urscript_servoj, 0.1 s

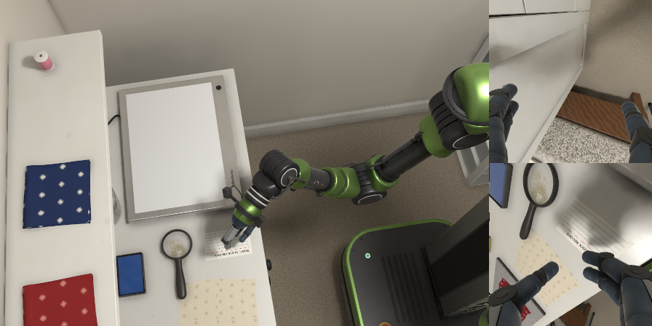R joints -2 20 120 -144 77 -24, 629 -91 942, 38 32 -87, -66 -56 -50, 29, tips 0 -24 145, 12 23 146, -12 23 146. L joints 40 13 92 -28 -107 -40, 446 597 676, 33 34 -88, -94 6 -33, 126, tips 0 75 145, 12 -74 147, -12 -74 147. Torso joints 462. Camera 612 277 2332, -3 -38 -92, -99 15 -3
servoj([-0.0426, 0.3506, 2.0872, -2.5140, 1.3472, -0.4174]) # right
rq_move(195) # right
set_thumb([0.000, -0.024, 0.145]) # right
set_index([0.012, 0.023, 0.146]) # right
set_middle([-0.012, 0.023, 0.146]) # right
servoj([0.6912, 0.2274, 1.5985, -0.4970, -1.8723, -0.7057]) # left
rq_move(0) # left
set_thumb([0.000, 0.075, 0.145]) # left
set_index([0.012, -0.074, 0.147]) # left
set_middle([-0.012, -0.074, 0.147]) # left
set_torso([0.462])

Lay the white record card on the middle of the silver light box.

servoj([-0.0297, 0.3343, 2.0599, -2.4818, 1.2906, -0.4522]) # right
servoj([0.6914, 0.2276, 1.6000, -0.4972, -1.8737, -0.7066]) # left
